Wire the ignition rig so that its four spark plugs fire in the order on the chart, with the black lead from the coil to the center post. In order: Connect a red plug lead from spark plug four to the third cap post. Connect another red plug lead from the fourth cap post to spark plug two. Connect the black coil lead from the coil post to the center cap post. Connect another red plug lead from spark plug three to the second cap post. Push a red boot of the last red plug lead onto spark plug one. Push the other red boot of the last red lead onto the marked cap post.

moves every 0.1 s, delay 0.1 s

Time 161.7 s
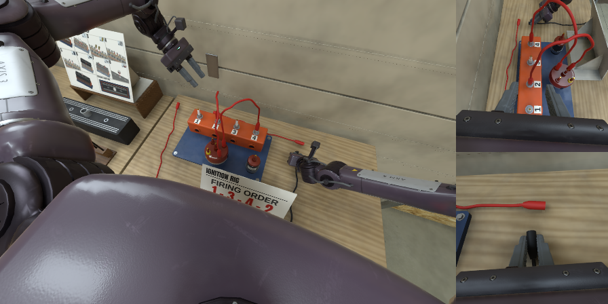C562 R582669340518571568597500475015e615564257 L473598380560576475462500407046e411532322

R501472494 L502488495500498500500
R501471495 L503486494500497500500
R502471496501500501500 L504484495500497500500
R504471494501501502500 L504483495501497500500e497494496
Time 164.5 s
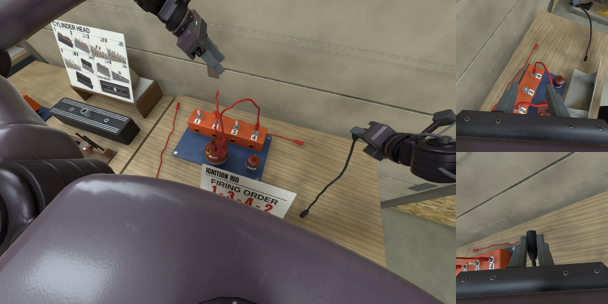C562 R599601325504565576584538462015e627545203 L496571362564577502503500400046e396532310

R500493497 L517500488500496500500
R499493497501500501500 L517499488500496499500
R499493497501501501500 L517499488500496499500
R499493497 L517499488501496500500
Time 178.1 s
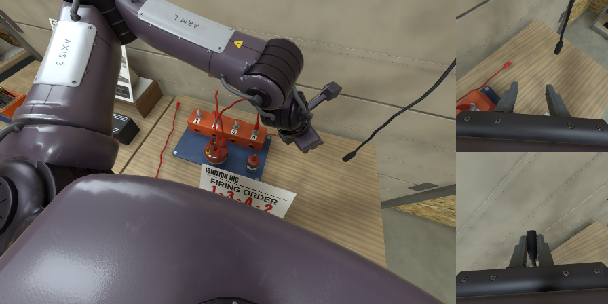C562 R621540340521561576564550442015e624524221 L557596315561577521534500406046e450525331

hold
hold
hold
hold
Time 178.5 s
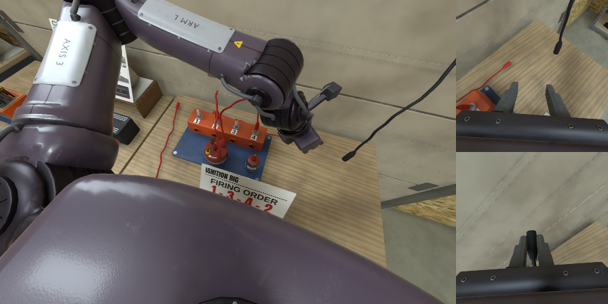C562 R621540340521561576564550442015e624524221 L557596315561577521534500406046e450525331

hold
hold
hold
hold
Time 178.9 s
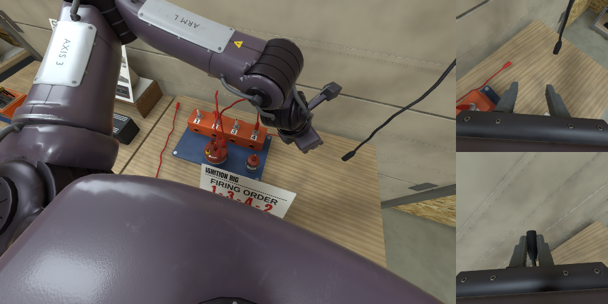C562 R621540340521561576564550442015e624524221 L557596315561577521534500406046e450525331

hold
hold
hold
hold
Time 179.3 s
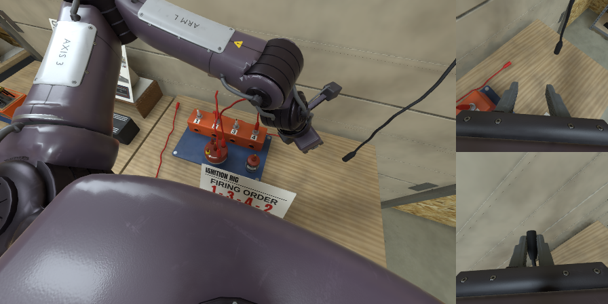C562 R621540340521561576564550442015e624524221 L557596315561577521534500406046e450525331

hold
hold
hold
hold
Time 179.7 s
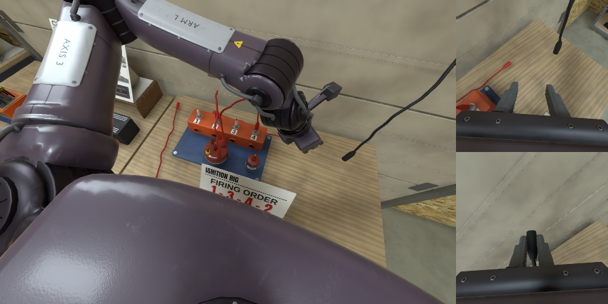C562 R621540340521561576564550442015e624524221 L557596315561577521534500406046e450525331

hold
hold
hold
hold
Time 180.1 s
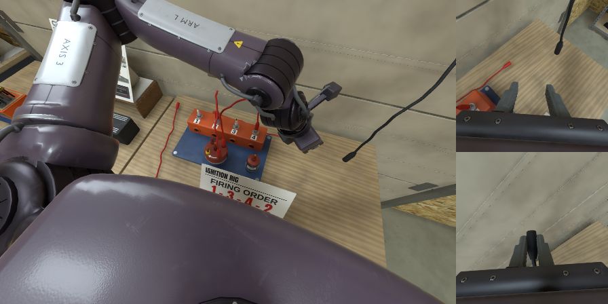C562 R621540340521561576564550442015e624524221 L557596315561577521534500406046e450525331

hold
hold
hold
L502501498
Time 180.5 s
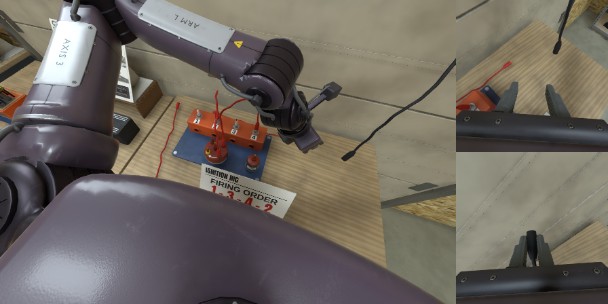C562 R621540340521561576564550442015e624524221 L557596315561577521534500406046e450525331

L506503497500501501500
L512507494499501501500
L517510492498501502500
L519512491498501502500e527503498
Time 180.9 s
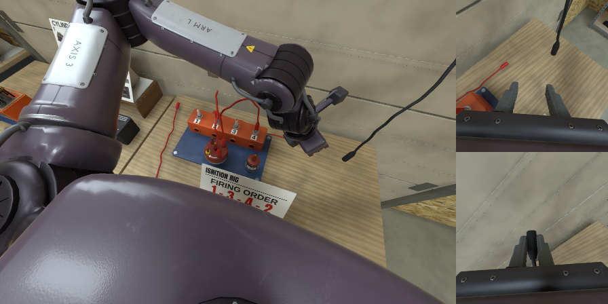C562 R621540340521561576564550442015e624524221 L562598313560578520533499405046e454526331

L520512490498500502500
L520512490498500502500
L520513490498501502500
L520512491
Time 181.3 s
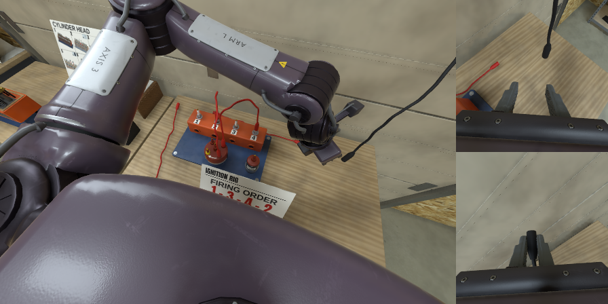C562 R621541340521561576564550442015e624524221 L572605309557581517532497405046e466529330

L520512492499501501500
L521511493498501502500e524507492
L522510495
L523508500
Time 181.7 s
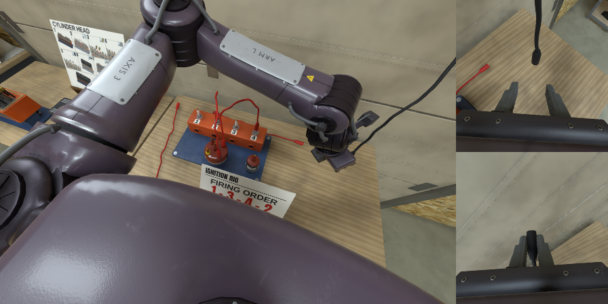C562 R621541340521561576564550442015e624524221 L582611306555582514531496405046e477532327

L523507504499501500500
L522506506
L520505506
L515503504e515502491
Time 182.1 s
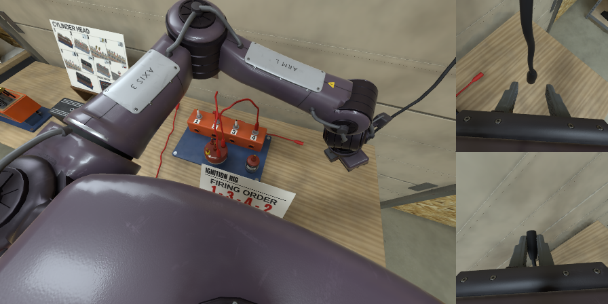C562 R621540340521561576564550442015e624524221 L592614308555583513530495405046e485536324

L509501502
L503499500
hold
L498499500
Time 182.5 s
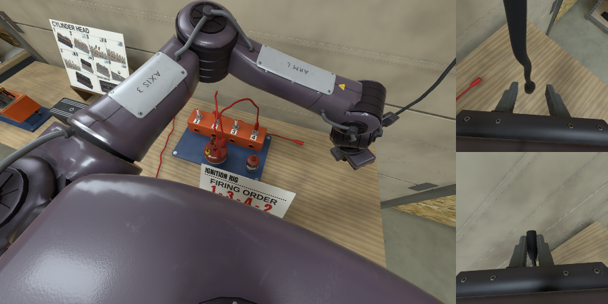C562 R621540340521561576564550442015e624524221 L596615309555583513530495405046e489536321

hold
hold
hold
hold
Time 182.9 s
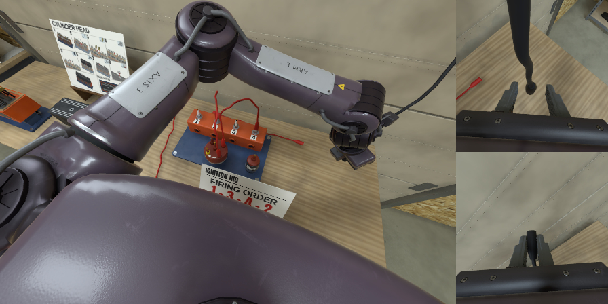C562 R621540340521561576564550442015e624524221 L596615309555583513530495405046e489536321

hold
hold
hold
R498499499
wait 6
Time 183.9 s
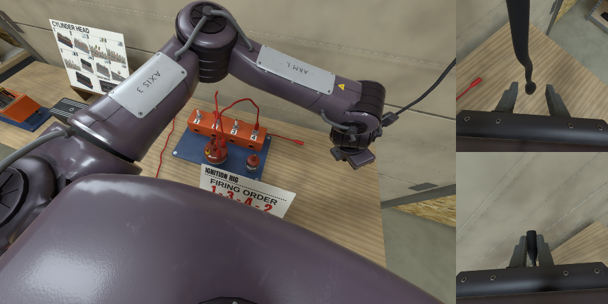C562 R621540340521561576564550442015e624524221 L596615309555583513530495405046e489536321

hold
hold
L498499501500500500487
L498499502500500500460
L498499502501499500460
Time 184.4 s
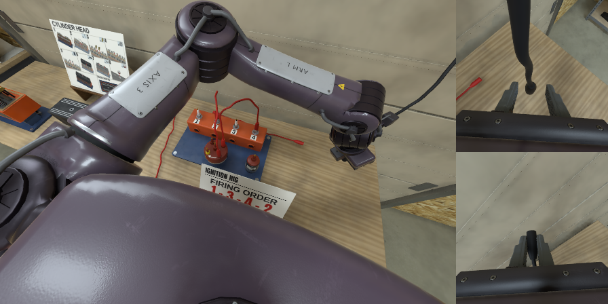C562 R621540340521561576564550442015e624524221 L596615310555583513530495405046e489536321

L498500500500499500460
L499499499500500500461
hold
hold
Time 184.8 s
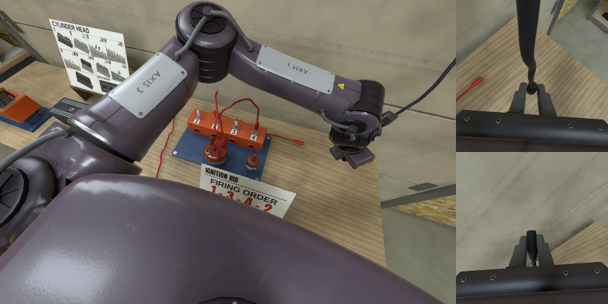C562 R621540340521561576564550442015e624524221 L596615310554583513531495405017e489536321

hold
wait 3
R496500497499501501500 L494497500
R494502496497502503500 L489493501501501499500
R491504494495504505500 L481488502501502498500
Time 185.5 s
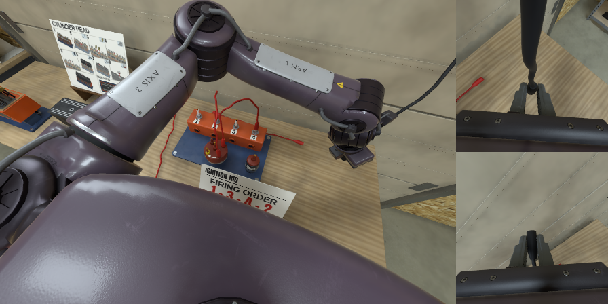C562 R620541340521562575563550441015e623524222 L595614311555583514530495405017e488536322

R488507492493506507500 L474484503501502498500
R486508490492507508500e495488509 L471481504501502498500
R486508489492508508500e493484507 L470480504501502498500
R487508489492508508500e493484506 L470480503502503498500
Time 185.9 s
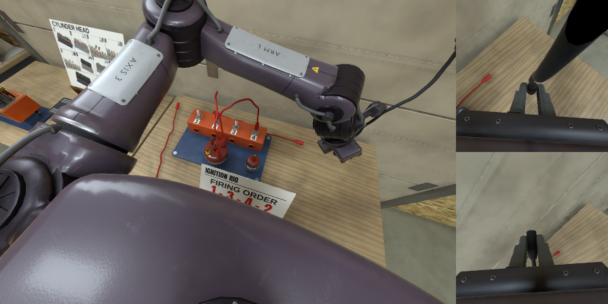C562 R616544336521572566551550430015e622520224 L584607312558581513527496404017e478532327

R487508489492507509500e493485507 L471480503502503498500
R487508489492507509500e492486507 L471481503501502499500
R487509490492507509500e492486507 L471482504501502499500e468490504
R486508490492507509500e492486507 L471482504502503498500
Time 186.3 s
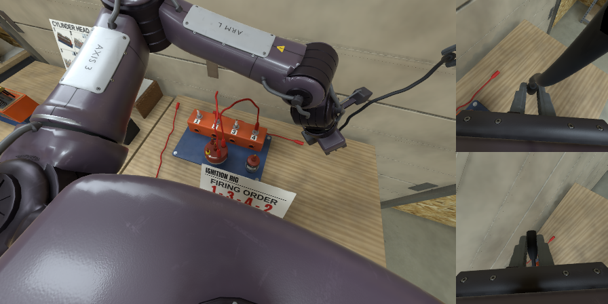C562 R611548332517582555536547419015e619513227 L572599314560579513523498403017e464527330

R485508490492507509500e491486507 L470481504502503498500
R485508489492507508500e491488507 L469483504501503499500
R486507489492507508500e491488507 L469484503500504499500
R486508489492508509500e491488507 L469486503500504499500
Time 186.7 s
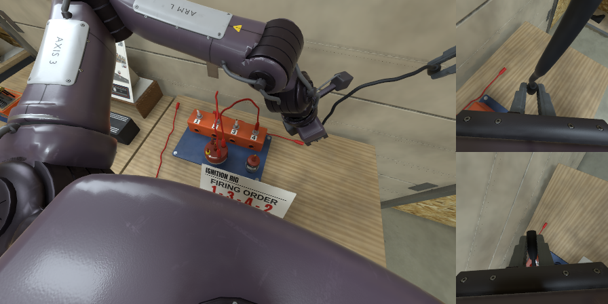C562 R605552328511590543521540411015e616507228 L559591316563577512519500402017e448524331

R486508490492508509500e491489507 L468488504500505500500
R485508490492507509500e492490507 L467489504500505500500
R484508490492506509500e492491506 L467489504500505500500
R482509491493506509500e494494505 L467490503500505500500
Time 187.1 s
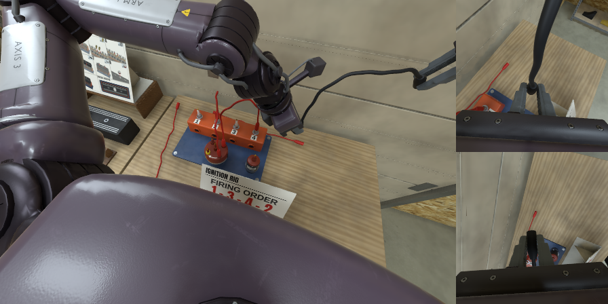C562 R600556323502595531505530405015e613503230 L545586318564576507511500401017e430524328

R478509493495505510500 L467489503500505500500
R473510495496504511500 L467488504500505500500
R469512496497503512500 L467489504500505501500
R467513498498503513500 L467490504500505501500
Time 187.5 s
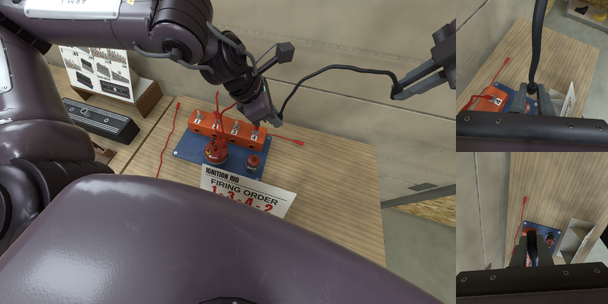C562 R589561321489597523493523403015e612503232 L531581320565576502504500400017e413527322

R466513498498503513500e507512503 L468490504500506500500
R466513497499502513500 L468491504500506500500
R466512497499502513500 L467492504500505500500
R466512497499503513500 L468495506500505500500
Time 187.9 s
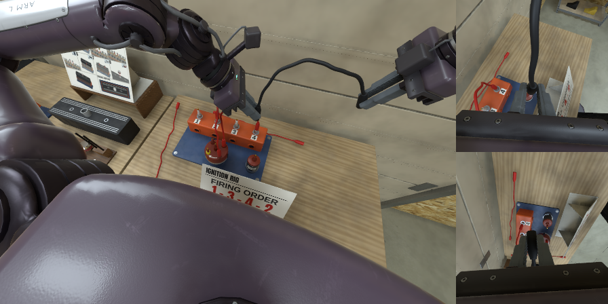C562 R575567320472593521485518403015e616508233 L516577322565576497495500400017e399531313

R466512498498503513500 L469500509500505501500
R466513498498502513500 L470505511500505501500
R467513498499502513500e507516502 L470508512500505500500
R467511498499503513500 L469510512500505500500
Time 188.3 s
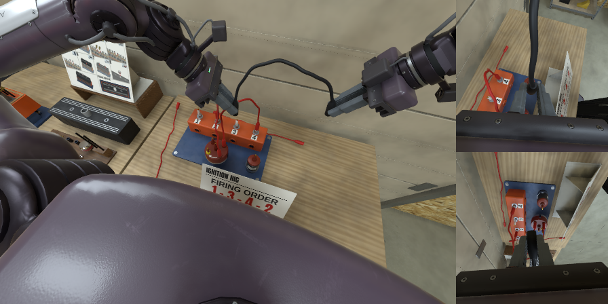C562 R559573320455587520478511403015e620516235 L502578326564576492487500401017e390537304

R466510497499503513500 L469510511500505500500
R467511497499502513500 L470509511500505500500
R469513498499502512500 L471509511500505501500
R473517500499502511500 L472510511500505501500
